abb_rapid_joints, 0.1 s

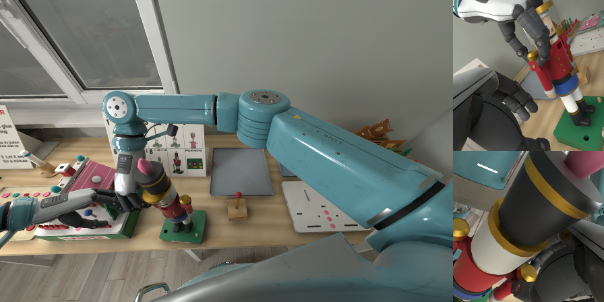R joints 88 -11 -88 62 121 -87 -80, 338 126 248, -2 -5 -100, -89 46 -1, 18, tips 15 33 124, 23 65 125, 6 67 125. L joints 0 47 8 121 95 -79 -32, 335 239 203, -10 -35 -93, -50 83 -26, 36, tips 15 -22 124, 24 -72 125, 6 -72 126. Torso joints 418. Base. Head -16 48. Camera 111 -22 623, 64 -18 -74, -28 -96 0
T_ROB_R: MoveAbsJ [88.2,-10.9,-87.9,61.5,120.7,-87.0,-79.9], vmax, fine, tool0;
T_ROB_R: g_MoveTo 18.0;
T_ROB_R: Set_thumb [15.3,32.7,123.5];
T_ROB_R: Set_index [23.3,65.0,125.1];
T_ROB_R: Set_middle [6.1,66.5,124.7];
T_ROB_L: MoveAbsJ [0.1,46.7,7.6,120.8,94.7,-78.7,-32.2], vmax, fine, tool0;
T_ROB_L: g_MoveTo 35.7;
T_ROB_L: Set_thumb [14.6,-21.7,124.1];
T_ROB_L: Set_index [24.0,-72.5,125.2];
T_ROB_L: Set_middle [6.4,-72.3,125.8];
Set_torso [417.7];
Set_base [0.0,0.0,0.0];
Set_head [-16.0,48.1];

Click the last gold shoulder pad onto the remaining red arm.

T_ROB_R: MoveAbsJ [88.3,-10.9,-87.8,61.6,120.7,-87.1,-79.8], vmax, fine, tool0;
T_ROB_R: g_MoveTo 4.2;
T_ROB_R: Set_thumb [14.8,35.2,123.5];
T_ROB_R: Set_index [23.2,62.6,124.6];
T_ROB_R: Set_middle [6.0,63.9,124.1];
T_ROB_L: Set_thumb [14.7,-21.7,124.1];
